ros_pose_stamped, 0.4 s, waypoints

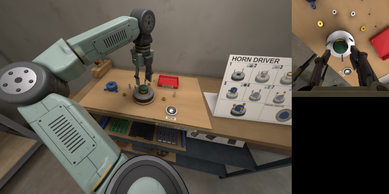R 667 22 139, 0 0 -100, 64 -77 0, 57. Base. Camera 237 1 436, 71 1 -70, 2 -100 0
pose: {position: {x: 0.6667, y: 0.0218, z: 0.1386}, orientation: {x: -0.940, y: -0.340, z: -0.001, w: 0.002}}
gripper: {position: 0.0574}
base: {forward: 0.0000, left: 0.0000, turn_left: 0.000}

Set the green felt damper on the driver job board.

pose: {position: {x: 0.6677, y: 0.0221, z: 0.0973}, orientation: {x: -0.939, y: -0.344, z: 0.001, w: -0.002}}
base: {forward: 0.0000, left: -0.0001, turn_left: 0.000}
